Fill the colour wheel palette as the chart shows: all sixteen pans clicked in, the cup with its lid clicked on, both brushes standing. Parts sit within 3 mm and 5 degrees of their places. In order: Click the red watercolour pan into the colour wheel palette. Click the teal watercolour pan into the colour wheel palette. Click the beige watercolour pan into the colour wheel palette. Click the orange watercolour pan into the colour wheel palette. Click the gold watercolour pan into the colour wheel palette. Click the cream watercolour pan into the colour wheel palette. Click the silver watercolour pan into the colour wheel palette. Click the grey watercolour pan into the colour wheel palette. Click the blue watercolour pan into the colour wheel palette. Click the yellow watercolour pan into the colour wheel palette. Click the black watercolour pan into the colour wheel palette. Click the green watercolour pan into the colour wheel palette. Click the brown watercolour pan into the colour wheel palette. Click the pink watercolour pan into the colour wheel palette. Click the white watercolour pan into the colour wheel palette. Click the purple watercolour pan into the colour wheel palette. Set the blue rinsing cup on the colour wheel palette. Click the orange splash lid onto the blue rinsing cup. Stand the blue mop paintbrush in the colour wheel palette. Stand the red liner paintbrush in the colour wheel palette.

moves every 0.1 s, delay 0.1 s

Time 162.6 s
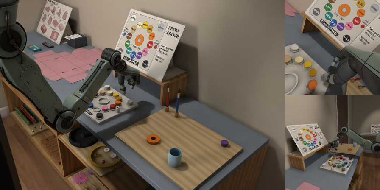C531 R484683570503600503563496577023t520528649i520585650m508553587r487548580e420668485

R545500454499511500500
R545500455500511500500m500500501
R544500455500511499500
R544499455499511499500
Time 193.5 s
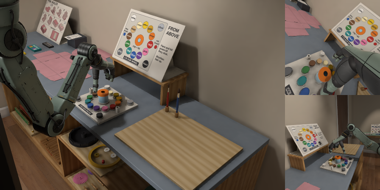C531 R450677573502600503543497590115t519487648i530624649m508621650r487548580e409671482

R501498499t500501501i501499501m500497500
R506489497500502500500t500505501i501497500m500491500
R515480494501504500500t500508501i500493500m500489500
R532478489502507501500t500509501i500491500m500489500
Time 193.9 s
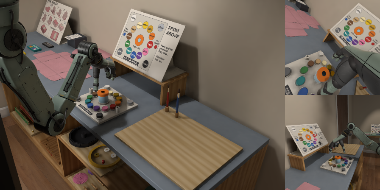C531 R452673573502600503545496589109t519491648i531620650m508618650r487548580e410671483

R549480484502509501500t500510500i500490500m500490500
R558484480502511501500t500510500i500490500m500489500
R561487477502512500500t500511500i500490500m500489500
R561487477501517500500t500511500i500490500m500489500
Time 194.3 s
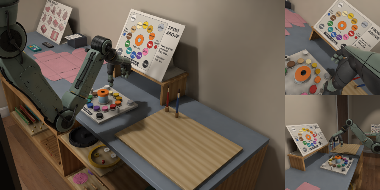C531 R474665566501600506557494582083t520504649i531607650m508604650r487548580e419668487

R560486479501522500500t500511500i500490500m500490500
R561487480501525500500t500510500i500489500m500490500
R561487481501525500500t500510500i500489500m500489500
R558486481501522500500t500509500i500489500m500489500
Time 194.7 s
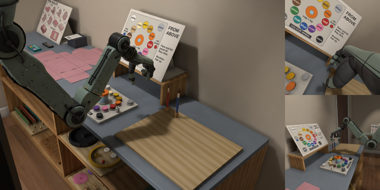C531 R501659557502600508581494558056t519517649i531594650m508591650r487548580e431663489

R556486481501517500500t500509500i500489500m500495500
R557486480501508500500t500510500i500494500m500495500
R559487479501499499500t500505500m500499500
R554494482502495499500t500505499i500496499m500495499r500500499
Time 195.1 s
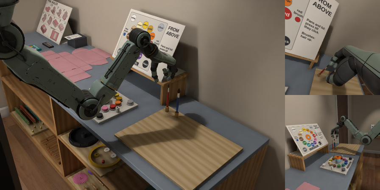C531 R527653549501600509591495542035t520528649i531582650m508582650r487548580e445655491

R544502486502494500500t500501500i500498500m500499500r499500500
R526510492501496499500i500499500r500500501
R510514497501498499500t500508498i500497499m500497499r500500499
R501511500t500501500i500499500m500499500r501500500
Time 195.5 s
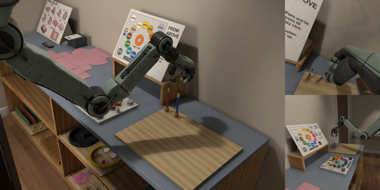C531 R543655544500599511587495548031t520531649i531580650m508580650r486548580e457649487

Rt500503500i500499500m500499500
R499501501500500499500t501505499i500497499m500498499r500500498
Rt500499500i500501500m500501500r499500500
Rr500500501
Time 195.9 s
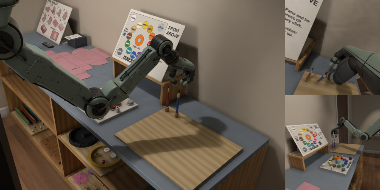C531 R543657544501599512587494549021t520537648i531577649m508578649r487548578e456650486

Rm500502501
hold
hold
R500513500
R499527500
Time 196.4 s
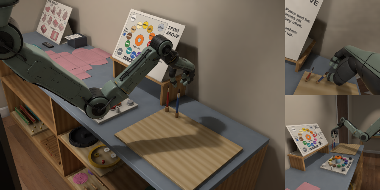C531 R543657544501599512587493549028t519533648i531580650m508580650r487548580e456650486

R500535500
R501537500
R500539499
R499539498
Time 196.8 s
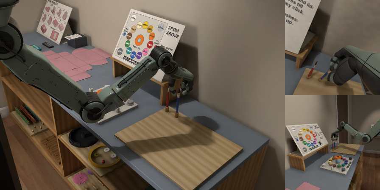C531 R543671544501599511587494549028t519533648i531580650m508580650r487548580e451654484

R498533498
R498525499t500501500i500499500m500499500
R499514500t500504500i500496500m500495500
R499506501
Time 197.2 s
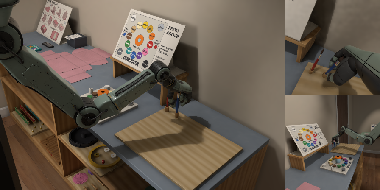C531 R543685543501599511587494549028t519533648i531580650m508580650r487548580e446658482

Rt500504500i500496500m500495500
Rt500503500i500496500m500495500
Rt500503500i500496500m500495500
Rt500503500i500496500m500495500
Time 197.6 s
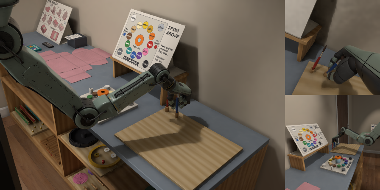C531 R543687544501599512587493549017t520538648i531574650m508573650r487548580e446659481

Rt500503500i500495500m500495500
Rt500503500i500495500m500495500
Rt500503500i500495500m500495500
R500499500t500503500i500495500m500495500
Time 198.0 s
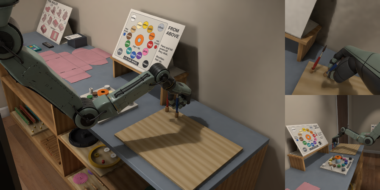C531 R543687544501599512587493549007t520541648i531569650m508567650r487548580e446659481

R500492500t500504501i499500500m500500499
R500484500t500499500i500498499m500499499
R499477500t500503499i499496499m500498499r500500499
R498475500t501506497i499494498m500496499r500500496
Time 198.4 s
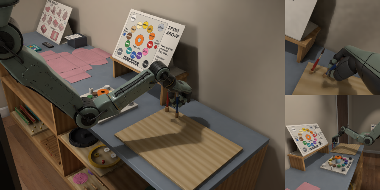C531 R543683544501599512587493549004t520543649i531567650m508564649r487548580e446658482

R499475500t501508497
R501477499m500497499r500500496
R501487499t500507498r500500497
R500496500i499494499r500500497
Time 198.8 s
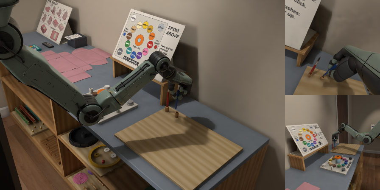C531 R542673544501599512587493549000t520545648i531566650m508561649r487548576e449656483

Ri499493498r500500497
Rm500500501r500501497
R500498500r500501497
R499488499500498500500i498495498m500498499r500501497
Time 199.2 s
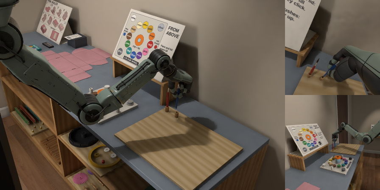C531 R542672544501599512587493549000t520545648i532565650m508560649r487549572e450655484

R496477499500496500500
R485472496500493500500r499501498
R472474494500491500500
R460484500500491501500
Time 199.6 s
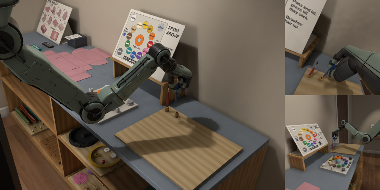C531 R539663543501599512584493554000t519545648i531566650m508560649r487550569e452654484

R452495511499491501500r500501499
R452500530499491501500
R455501546500491501500
R453500548500490501500
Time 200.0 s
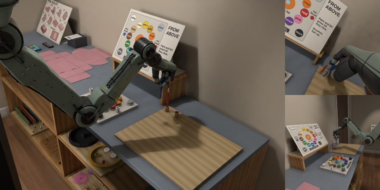C531 R520659548500599511576493565000t519545648i531566650m508560649r486551567e444659485

R449498542500490501500
R444498536500490501500
R440499533500489501500
R439499531500489501500
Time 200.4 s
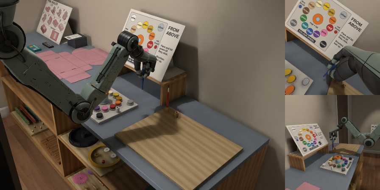C531 R497659566498599511565494575000t519545648i531566650m508560649r486551567e435660492

R439500530500489501500
R440502528501489501500
R441502527501490501500
R441502527500491501500
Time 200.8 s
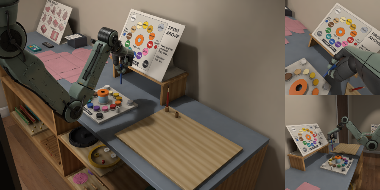C531 R470659579496599510552494585000t519545648i531566650m508560649r486551567e424663496

R442503529500491501500
R444506528500490501500
R446511525501488501500
R459523518501490500500
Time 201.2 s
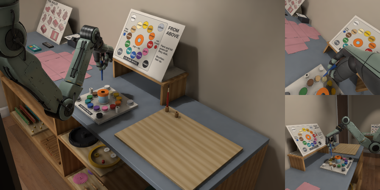C531 R443660591494599509539494592000t519545648i531566650m508560648r486551567e415664500

R475532511500493501500
R489529505501495501500
R497520502501497501500
R501510500
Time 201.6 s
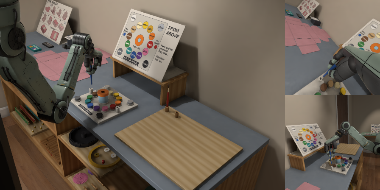C531 R430672596493599508528494596000t519545648i531566650m508560648r486551567e409667496

hold
hold
R500500500
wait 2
R497506497504500496500
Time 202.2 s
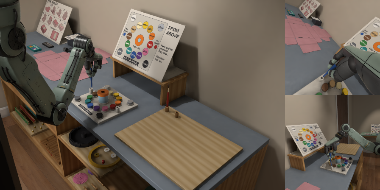C531 R430674596492599508527494596000t519545648i531566650m508560648r486551567e409667495

R494512494507500494500
R495512495505500495500
R499511498502500498500
R501510500
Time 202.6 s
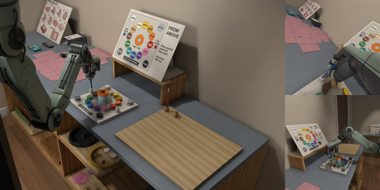C531 R429677595498599515527486595000t519545648i531566650m508559648r486551567e405670487

hold
hold
Rm500501501
hold
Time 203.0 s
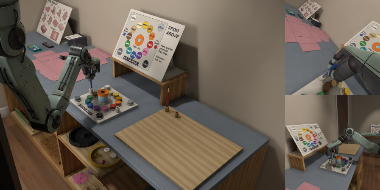C531 R429679595498599516527485595000t519545648i531565650m508558648r486551567e405671486

hold
R501500500
R502497499
R502494499
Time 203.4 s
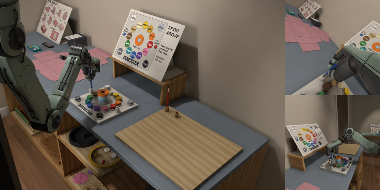C531 R429679595498599515527486595000t519545648i531566650m508558648r486551567e405671486

R501491500
R500492500
R500495500
R500497500
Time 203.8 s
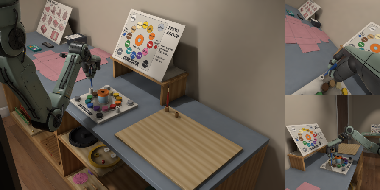C531 R429676595498599516527485595000t519545648i531566650m508559648r486551567e405670488

hold
hold
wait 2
R500494502498499502500
R500490502495499504500
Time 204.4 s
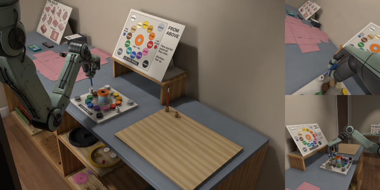C531 R429675595498599515527485595000t519545648i531566650m508559648r486551567e405670488

R500495501495500504500
R500503500496500503500
R500504500498500502500
hold
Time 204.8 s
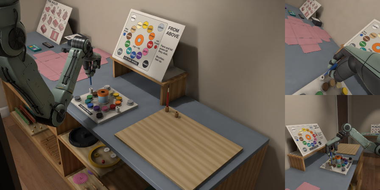C531 R429674595493599509526493596000t519545648i531566650m508559648r486551567e408668493

hold
hold
hold
R499506499
R499512498
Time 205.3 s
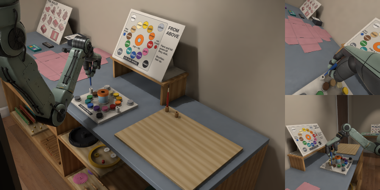C531 R429674595493599509527494596000t519545648i531566650m508559648r486551567e408668494

R499514499
R500512500
R500506500
R500501500
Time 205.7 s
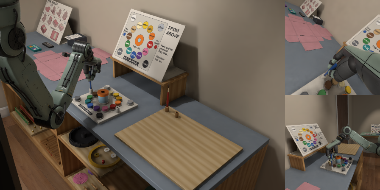C531 R429680595492599508527494596000t519545648i531566650m508559648r486551567e407669491

hold
R500500500
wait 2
R500502500
R501504500
R501506500
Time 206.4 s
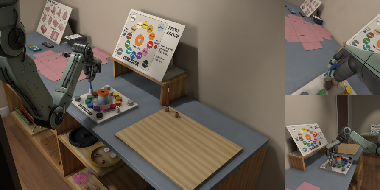C531 R429680595493599509527494596000t519545648i531566650m508559648r486551567e407669490

R501507500
R501507500499500499500
R500507500498500500500
R499506501496500500500
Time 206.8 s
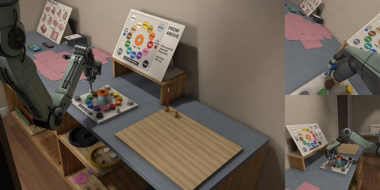C531 R429683595493599508527494596000t519545648i531566650m508559648r486551567e406669489

R499506501495500500500
R499505501
R500503501498500501500
R500502500
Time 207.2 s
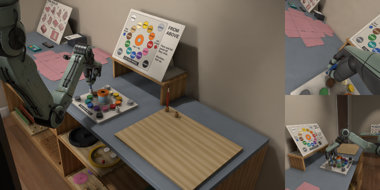C531 R429686595493600502527500596000t519545648i531566650m508559648r486551567e407669492

hold
hold
R500501499
R500500499
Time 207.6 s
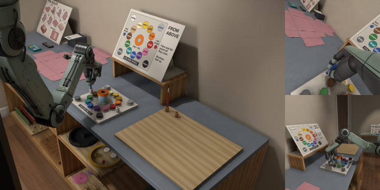C531 R429686595492600501527501596000t519545648i531566650m508558648r486551567e407668492

R500500499
R500500499
hold
hold
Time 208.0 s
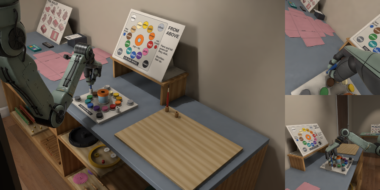C531 R429686595492600501527501596000t519545648i531566650m508559648r486551567e407668492

Rt501502500i499499499m500505501r500499503
Rt501494501i500507500m500511501r500499506
Rt500489501i500506499m501518502r500497511
Rt500489501i500509499m501514501
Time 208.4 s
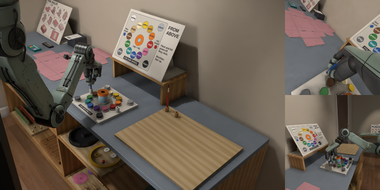C531 R429686595492600501527501596006t520543648i531570650m508565648r486550572e407668492

Rt500493500i500508500m500511501r500499506
Rm500505500
Rm500502500
hold
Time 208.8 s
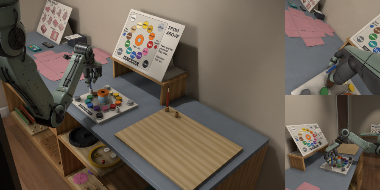C531 R429686595492600501527501596026t520534648i531579650m508579650r486548580e407668492

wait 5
R500500498504500499500
R499500498508500499500t500501500i500499500m500499500
R499499498t500505500i500495500m500496500
R500499499502500500500m500496500
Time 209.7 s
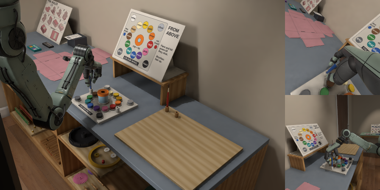C531 R429686595493599507526495596026t520534648i531579650m508578649r486548580e406670488

R500500501i500495500m500496500
Rt500503500i500495500m500496500
Rt500503500i500495500m500496500
Rt500503500i500495500m500495500
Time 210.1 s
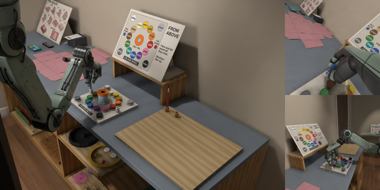C531 R429686595493599509526494596015t520539648i531572650m508573650r486548580e406670487

Rt499503500i500495500m500495500
Rt499503500i500495500m500495500
Rt500504500i499494500m500495500
Rt500502500m500495500
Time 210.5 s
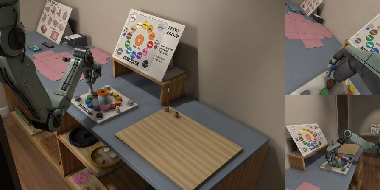C531 R429686595493599509526494596005t519542648i531566650m508567650r486548580e406670487

Rt500502499i499499499m500499499
R500500500499500500500t501507498i499498498m500499498r500500497
R500500501495500500500t501509497i499497498m499498498r500500496
R500500501492500500500m499497499
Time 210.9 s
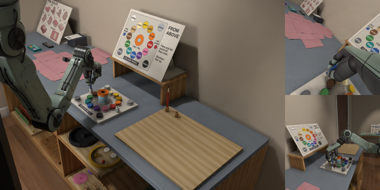C531 R429686595493599508526494596003t519543648i531565650m508566650r486548579e406670488

R500501501i499496499m500496499r500500497
R500501501498500500500r500500497
Rr500500497
Rt500506498r500501497
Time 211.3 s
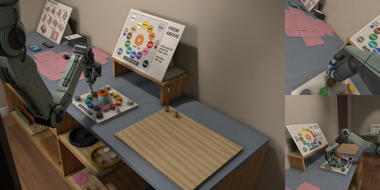C531 R429686595493600501526501596001t520545648i531564650m508566650r486549574e407668492

Rr500501497
hold
Rr500501497
hold
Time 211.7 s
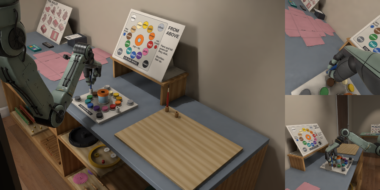C531 R429686595493600501527501596001t520544648i531564650m508565650r486549571e407668492

R500500500
Rr500502498
R499500501
hold
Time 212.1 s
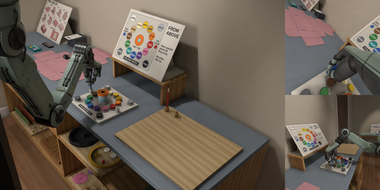C531 R429686595493600500527501596001t520544648i531564650m508565650r486552567e407668492

Rt499505499i500497499m500498499
Rt500502500i500499500m500499500
Rt500499500i500501500m500501500
hold
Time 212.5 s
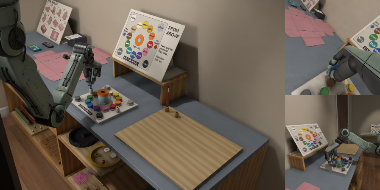C531 R428686595493600500526502596002t520544648i531564650m508566650r486552567e407668493

Ri500501500m500501500
Rt500499500i500501500m500502500
Rt500497500i499503500m500504500
Rt500492500i500511501m500510500r500498504
Rt500490500i500514500m500512500r500497507
